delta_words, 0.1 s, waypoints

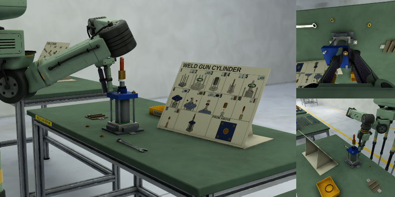R -157 237 1663, 15 99 -2, -52 10 85, 13. Base. Camera 408, 0 17 99, 100 0 0

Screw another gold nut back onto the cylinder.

R away 3 tipaway 4 cw 29 tipright 1 close 3 B500500500
